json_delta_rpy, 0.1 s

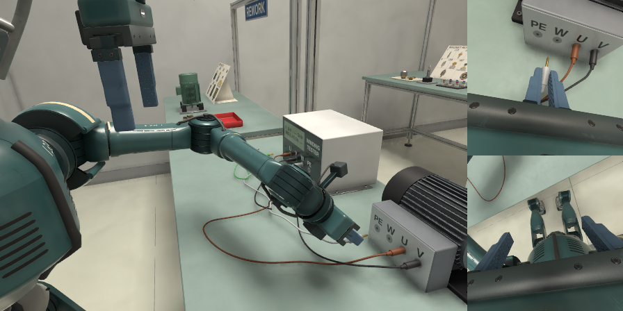R 288 5 392, 0 0 -100, 0 -100 0, 110. L 638 125 72, 67 20 -72, 27 -96 -1, 11. Base. Camera 403 -368 469, 0 93 -38, 100 -3 -6

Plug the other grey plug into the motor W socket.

{"left": {"position": {"x": 9.7, "y": 0.5, "z": -4.5}, "rotation": {"roll": -0.3, "pitch": 0.0, "yaw": -1.2}, "grip": 0.00}}
